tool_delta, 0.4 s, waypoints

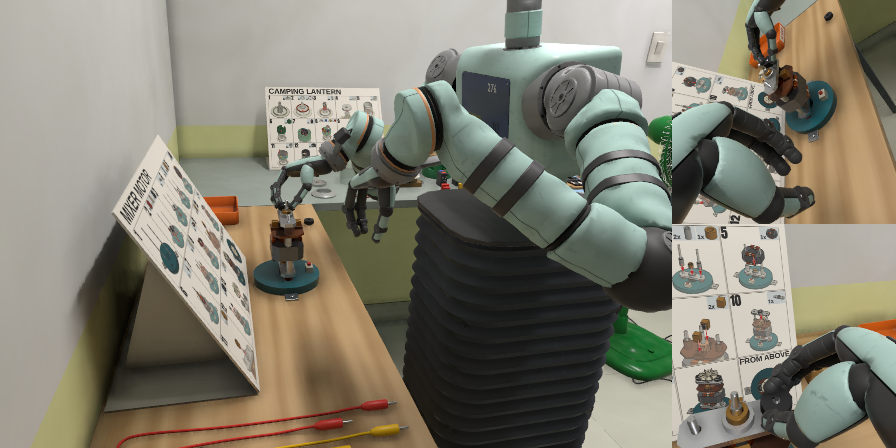R -85 305 884, -29 75 -59, -90 0 44, 12, tips 8 27 103, 20 48 104, 9 57 107. L 56 265 658, 0 100 1, 65 0 -76, 20, tips 13 -23 104, 21 -56 106, 6 -56 106. Base. Camera 452, 1 36 93, 100 -4 0

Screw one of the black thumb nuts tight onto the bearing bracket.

R498502501494499507504t500497500i500502500m497503500 L500499500500500500501t500500500m500500500
